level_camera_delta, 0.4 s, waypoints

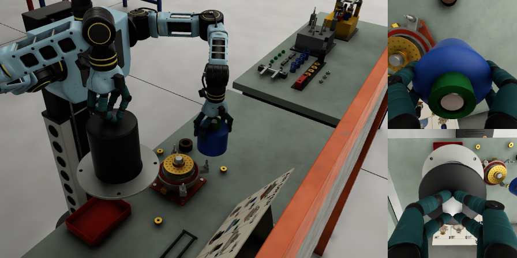R -186 505 709, 0 100 0, 57 0 82, 3, tips 18 -9 130, 19 10 128, -19 9 127, -19 -8 127. L 91 756 981, 1 100 0, 86 -1 51, 94, tips 20 54 131, 19 -56 131, -19 -56 132, -19 57 132. Base. Camera 953, 2 61 79, 100 -3 0

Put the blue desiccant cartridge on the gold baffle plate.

R498495500500500500497t496516492i500483490m500479487r500521486 L404478443500500501485t499449493i500577475m500577476r500421476 B500500500
